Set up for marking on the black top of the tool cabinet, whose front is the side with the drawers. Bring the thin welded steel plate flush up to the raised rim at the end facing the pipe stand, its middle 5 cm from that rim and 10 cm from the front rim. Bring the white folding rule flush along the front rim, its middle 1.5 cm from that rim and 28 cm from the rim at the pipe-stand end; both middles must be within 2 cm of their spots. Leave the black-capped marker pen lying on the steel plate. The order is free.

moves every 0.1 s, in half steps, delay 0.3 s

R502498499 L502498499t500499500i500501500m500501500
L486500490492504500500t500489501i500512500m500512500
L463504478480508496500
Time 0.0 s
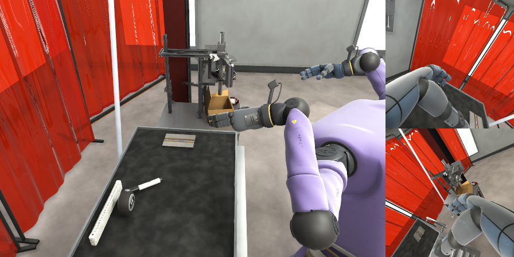C533 R619622522410530470479532593083t517489604i526592607m507592607e703626569 L527617439457546578587497549083t517511604i526408607m507408607e565633350

L437510466466512494500t500485501i500511500m500511500
L418514459456516493500t500489500i500511500m500511500
L406516451450518491500t500489501i500507500m500504500
L402518450448520491500t500496500m500504500
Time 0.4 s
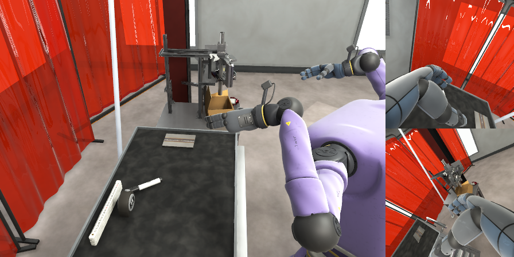C533 R619622522410530470480532593083t517489604i526592607m507592607e703626569 L521618436461554575589500546067t517501605i526419607m507419607e566634350

L402520452447520490500t500490499i500506499m500503499
L402520452446520492500t501478496i500516497m500508499
L402518452446520492500t500494499i500506499m500504499
L404518452446520492500t500509501i500498501m500498501
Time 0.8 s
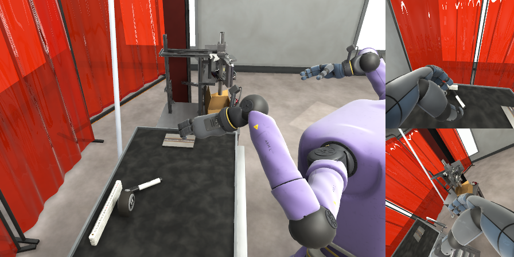C533 R618622522410530470479532593083t517489604i526592607m507592607e703626569 L500623426476580555595508531049t517490606i526426607m507426607e564633351

L412518459452520492500e439500551
L427516466460516494500e446502548
L436514468464514495500t500504500i500498500m500498500e460492542
L442512470464512495500e471476541
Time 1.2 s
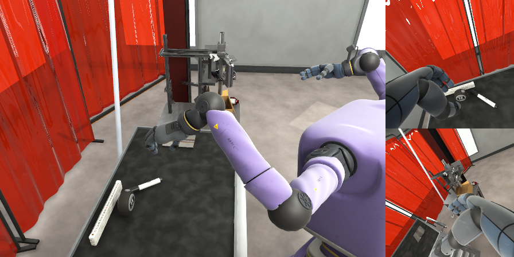C533 R618622522410530470480532593083t517489604i526592607m507592607e703626569 L482628416487596526598510514034t517481605i526432606m507432606e554629359

L444514471466514496500
L445516475466514496500
L442518476466514496500
L438528477466514496500
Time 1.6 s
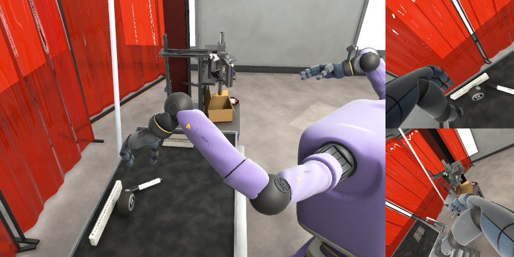C533 R618622522410530470480532593083t517489604i526592607m507592607e703625569 L465632407494600496600506499048t517491606i526428607m507428607e545627369

L434544478474510496500
L433558480
L436566485
L443572489
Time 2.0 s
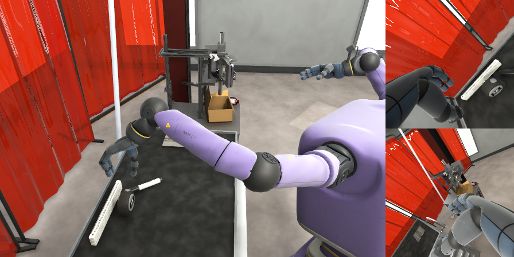C533 R618622522410530470480532593083t517489604i526592607m507592607e703626569 L451638401496596472599500488048t517491606i526428607m507428607e541619379

L451576496
L461580499
L473574500
L489560501
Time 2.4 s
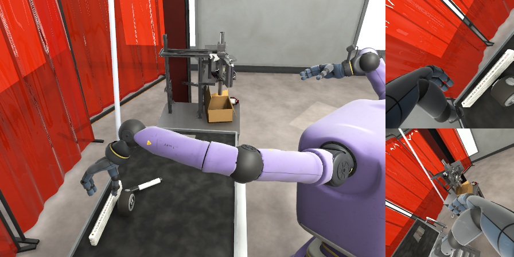C533 R618622522410530470480532593083t517489604i526592607m507592607e703625569 L437653398496595469599500487048t517491606i526428607m507428607e534622390

L499540502
L504516501
hold
hold
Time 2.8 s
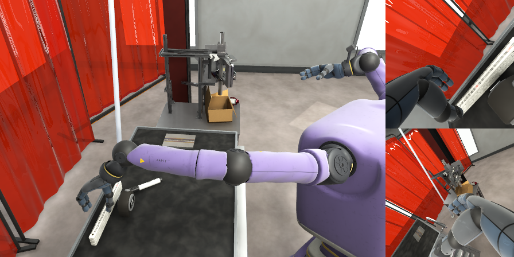C533 R618622522410530470480532593083t517489604i526592607m507592607e703626569 L431667398496595470599500487048t517491606i526428607m507428607e529629396

hold
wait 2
L509494498
L509492498
hold
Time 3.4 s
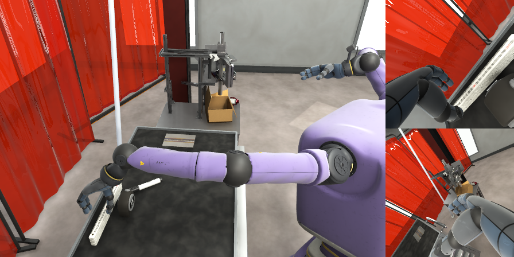C533 R618622522410530470480532593083t517489604i526592607m507592607e703626569 L431670399496595470599500487048t517491606i526428607m507428607e529630395

hold
L504500499t500498500i500501500m500501500
L501522496t500495500i500505500m500505500
L497546491t500495500
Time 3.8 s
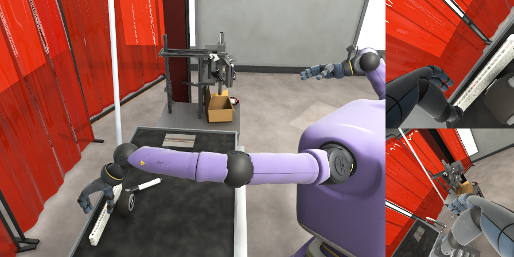C533 R618622522410530470479532593083t517489604i526592607m507592607e703626569 L432669398496595470599500487048t517491606i526428607m507428607e530630394

L498554491t500496500i500505500m500505500
L501544496t500496500i500505500m500505500
L504524501t500496500i500505500m500505500
Lt500496500i500505500m500505500
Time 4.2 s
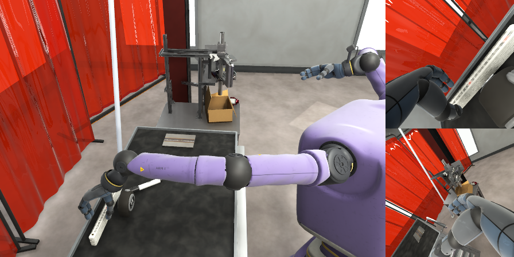C533 R618622522410530470480532593083t517489604i526592607m507592607e703626569 L431676397496595470599500487040t517487606i526432607m507432607e529632394

Lt500496500i500505500m500505500
Lt500496500i500505500m500505500
Lt500495500i500505500m500505500
Lt500495500i500505500m500505500
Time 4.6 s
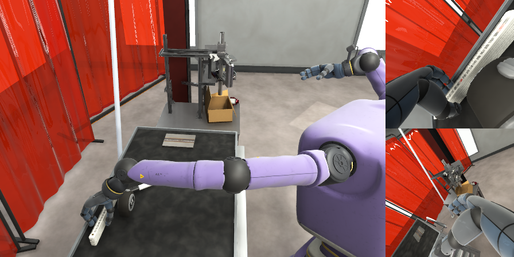C533 R618622522410530470479532593083t517489604i526592607m507592607e703626569 L430682397496595470599500487029t517483606i526438607m507438607e529635394

Lt500495500i500505500m500505500
Lt500495500i500505500m500505500
Lt500495500i500505500m500505500
Lt500494498i500504498m500502499
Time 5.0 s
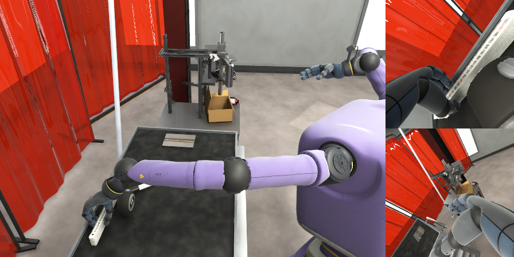C533 R618622522410530470480532593083t517489604i526592607m507592607e703626569 L430682397496595470599500487020t517479606i526443607m507443607e529635394

Lt501481493i500512494m500506497
Lt503470487i500519490m500510495
Lt504467485i500522488m500512495
Lt504468485i500522488m500513495
L504492499
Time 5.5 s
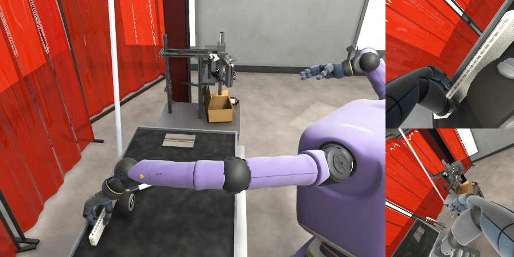C533 R618622522410530470480532593083t517489604i526592607m507592607e703626569 L430681397496595470599500487012t517475606i526447607m507447607e529635394

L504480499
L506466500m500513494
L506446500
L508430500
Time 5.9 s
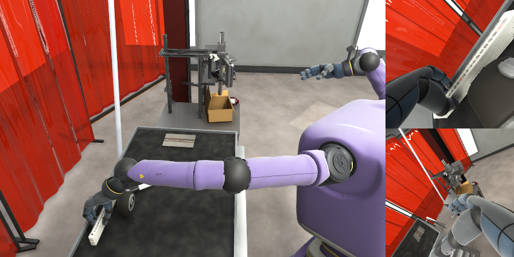C533 R618622522410530470479532593083t517489604i526592607m507592607e703626569 L430681397496595470599500487011t517474605i526447606m507447606e529635394

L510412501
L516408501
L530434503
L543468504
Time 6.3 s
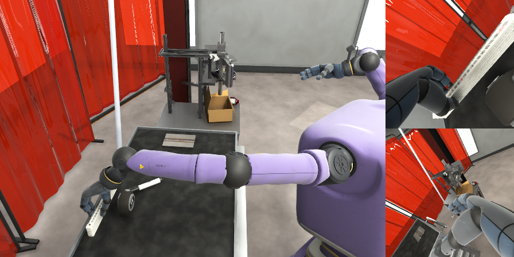C533 R618622522410530470479532593083t517489604i526592607m507592607e703626569 L431669397496595470599500487011t517474605i526447606m507447607e529631395

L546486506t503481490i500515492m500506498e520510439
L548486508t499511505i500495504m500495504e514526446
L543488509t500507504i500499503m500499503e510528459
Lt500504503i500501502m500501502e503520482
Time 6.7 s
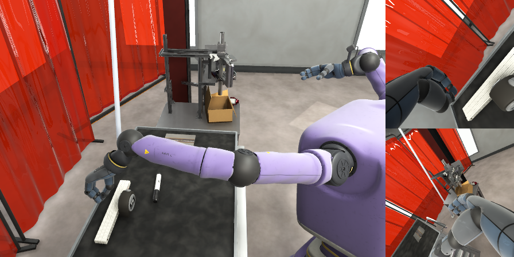C533 R619622522410530470479532593083t517489604i526592607m507592607e703626569 L437658398496595470599500487000t517460601i526456603m507456603e532626390

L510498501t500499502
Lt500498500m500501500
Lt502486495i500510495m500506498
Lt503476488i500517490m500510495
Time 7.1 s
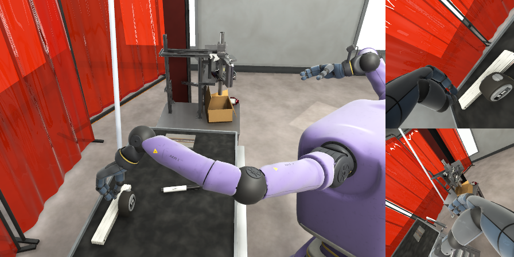C533 R618622522410530470479532593083t517489604i526592607m507592607e703626569 L443657400496595470599500487000t517466605i526455606m507455606e535632381

L494506498510502501500t502485493i500509494m500503498
L480522498525506501500t500509501i500487501m500489501
L474534496535508500500t499533502i500467502m500471502
L472538496537506501500t500536502m500468502
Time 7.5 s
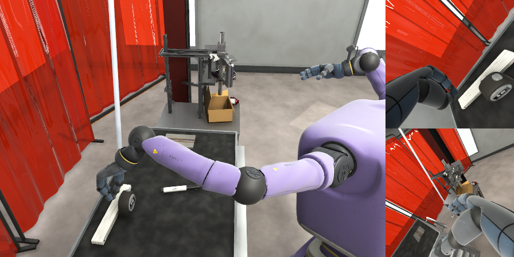C533 R618622522410530470479532593083t517489604i526592607m507592607e703626569 L443657400496595470599500487000t517462604i526457606m507457606e535632381

L478544498529504500500t500529500i500474500m500478500
L483554501518504501500i500488498m500488498
L491556503510502501500
L499548504
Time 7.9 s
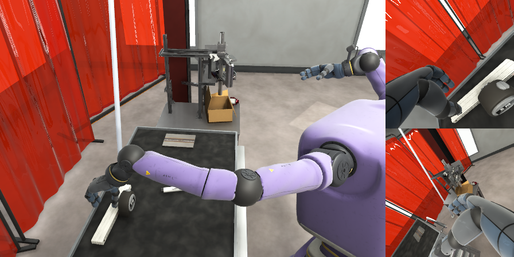C533 R618622522410530470480532593083t517489604i526592607m507592607e703626569 L436665400495600495598504483046t517490607i526428608m507428608e533635382

L503530503i500499500m500499500
hold
hold
hold
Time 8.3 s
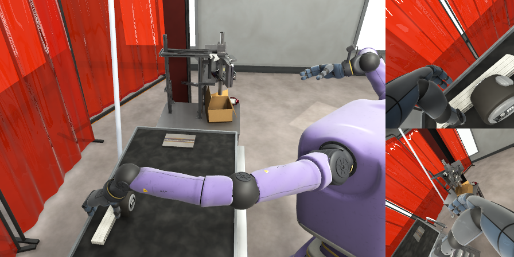C533 R618622522410530470480532593083t517489604i526592607m507592607e703626569 L434677401495600501598505482064t517500606i526420606m507420606e532639383

L504508499t500498500i500502500m500502500
L502518501t500495500i500505500m500505500
L502526501
L504524501t500495500i500505500m500505500
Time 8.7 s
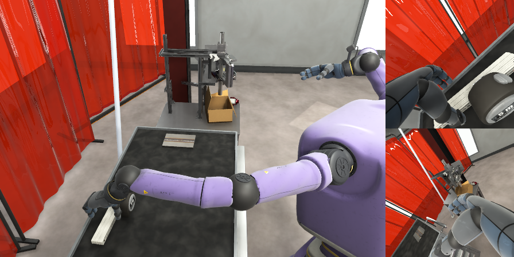C533 R618622522410530470479532593083t517489604i526592607m507592607e703626569 L434678401495600501598505482064t517500606i526420607m507420607e532639383

L504518499t500495500i500505500m500505500
L504510499i500505500m500505500
Lt500496500i500505500m500505500
L505506497t500495500i500505500m500505500
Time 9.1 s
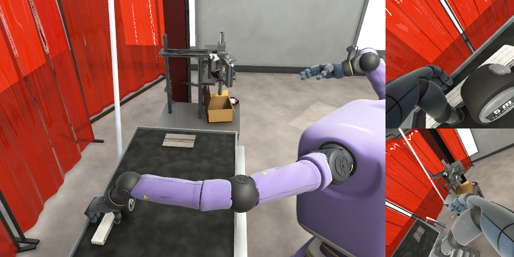C533 R618622522410530470480532593083t517489604i526592607m507592607e703626569 L434684401495600501598505482053t517495606i526426607m507426607e532641383

L503508497t501495500i500505500m500505500
Lt501495500i500505500m500505500
Lt501495500i500505500m500505500
Lt501494500i500505500m500505500
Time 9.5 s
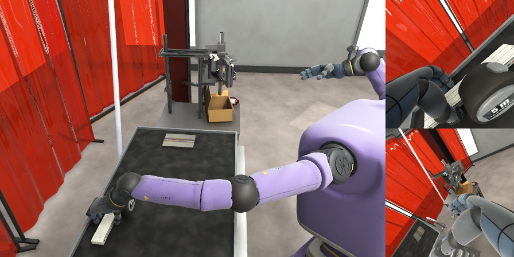C533 R619622522410530470479532593083t517489604i526592607m507592607e703626569 L434684401495600501598505482046t516493605i526432607m507432607e532641383

L501508496t501499500i500505500m500505500
Li500505500m500505500
Li500505500m500505500
Li500505500m500505500
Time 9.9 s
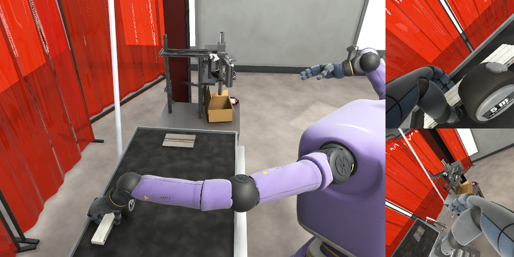C533 R619622522410530470479532593083t517489604i526592607m507592607e703626569 L434684401496600501598504482039t516492605i526438607m507438607e532641383

Li500505500m500505500
Li500505500m500505500
Li500503500m500505500
Li500499500
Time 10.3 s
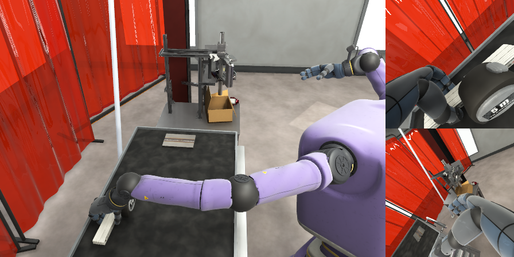C533 R619622522410530470480532593083t517489604i526592607m507592607e703626569 L434684401496600501598505482034t516493605i526444607m507444607e532641384

Lt502484499i500507497m500504498
L503504497t503472496i500515493m500508497
L503498497t504462491i500520489m500511495
L499496498
L496494499501500502500t503463490i500522488m500513494
L496492501501500504500
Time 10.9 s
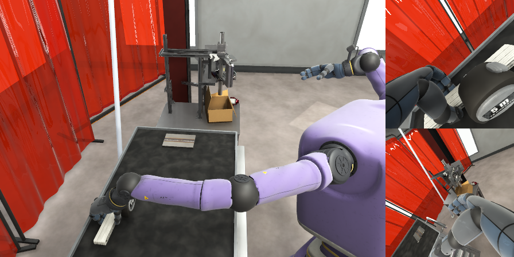C533 R619622522410530470479532593083t517489604i526592607m507592607e703626569 L434684401496600501598504482029t516492605i526447606m507447607e532641383

L496488501500500506500
L494480498502500513500
L496472499504500520500
L500468500505500525500
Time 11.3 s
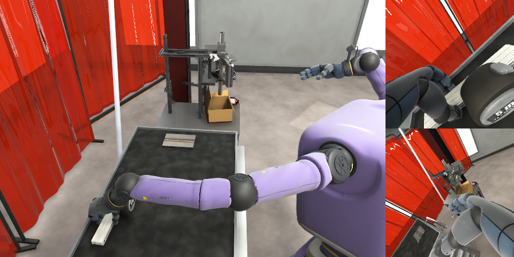C533 R618622522410530470480532593083t517489604i526592607m507592607e703626569 L433684401495600501598505482028t516491605i526447607m507447607e531641384

L502466501505500525500
L504474501502500520500
L506482500502500515500
L506488500
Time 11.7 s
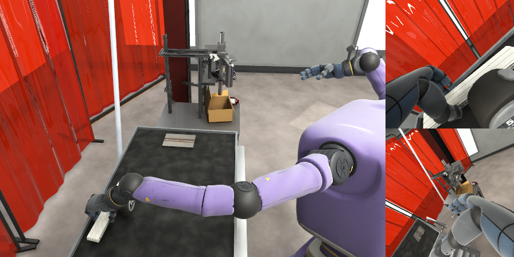C533 R618622522410530470479532593083t517489604i526592607m507592607e703626569 L431681401484599503597516482027t515491605i526447607m507447607e534645379

hold
L504494499
hold
hold
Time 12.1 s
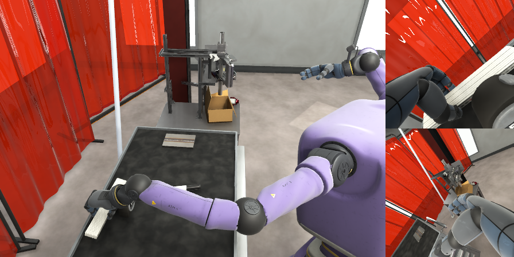C533 R618622522410530470479532593083t517489604i526592607m507592607e703626569 L431676401471596505594529482027t515491605i526447607m507447607e536652375

R504492499 L504490499
R505480497e494496500 L506478500e500478500
R505468497e492488498 L507466498e503458497
R506460495e497480495 L507456498e503440497
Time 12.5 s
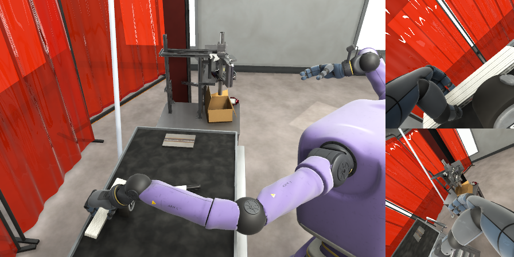C533 R618622522410530470480532593083t517489604i526592607m507592607e703626569 L430676401471596505594529482027t515491605i526447607m507447607e536652375

R505454497e500474494 L507450498502500501500e502432499
R504446499502500501500e500468492 L504442499e502420501
R504448499e502468492 L504444499e503418503
R504452499e504468493 L506448500e503422503
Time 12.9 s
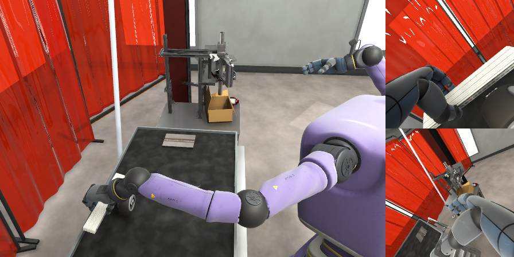C533 R619614521410530470479532593083t517489604i526592607m507592607e702622569 L431669401471596506594529483027t515491605i526447607m507447607e536645374

R502450501e504466493 L506450500e503426505
R502452501e504466493 L504448499e500432506
R502454499e504466493 L504452499e500436508
R504454499e506466493 L506454500e500440506
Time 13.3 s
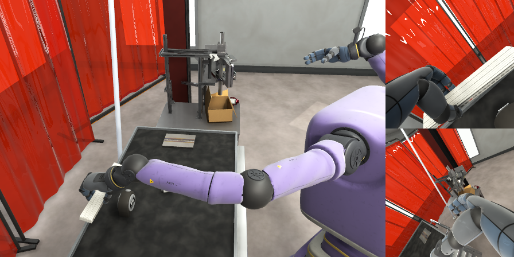C533 R619604521410530470479531593083t517489604i526592607m507592607e703615567 L431658401471595506594530483027t515491605i526447607m507447607e537628374

R504454499e506466493 L506452502e500442506
R504456501e504466493 L506452502e500446508
R502456501e504466495 L504452501e500450508
R504456501e504466495 L504454499e500452508
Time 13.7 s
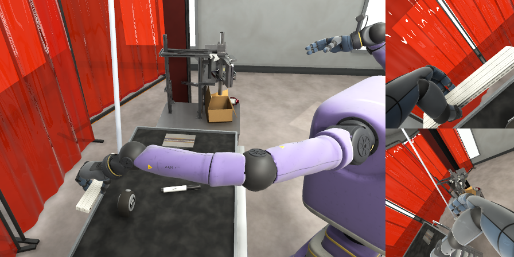C533 R619594521410530470479531593083t517489604i526592607m507592607e704607565 L431648401471595506594530483027t515491605i526447607m507447607e538614375

R504456499e502468494 L504454499e500454506
R504456499e502466494 L504452499e500454508
R502460499e501468496 L506458500e500456506
R502464501e501472496 L506462500e498460506
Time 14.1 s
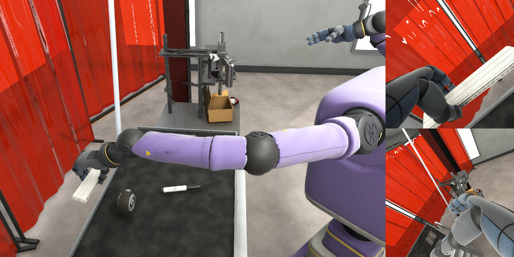C533 R619586521410530470479531593083t517489604i526592607m507592607e705599564 L431640401471596506594530483027t515491605i526447607m507447607e538604377

R504464501e501472496 L504462501e498462506
R504460501e501470496 L504456501t505464490i500522489m500513495e498460508
R504462499e501470496 L504458499e498462506
R504470499e501474498 L504468499498500499500e498464506
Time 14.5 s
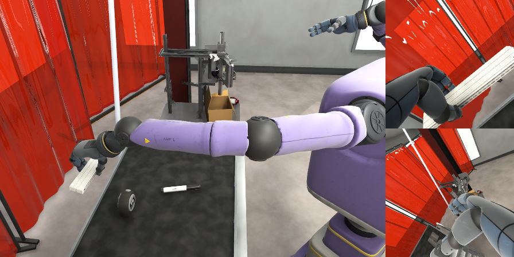C533 R618576521410530470479531593083t517489604i526592607m507592607e705592563 L431631401471596506594530483027t515491605i526447607m507447607e538594378

R502480499498500499500 L504480499e498474508
R502492501
hold
hold
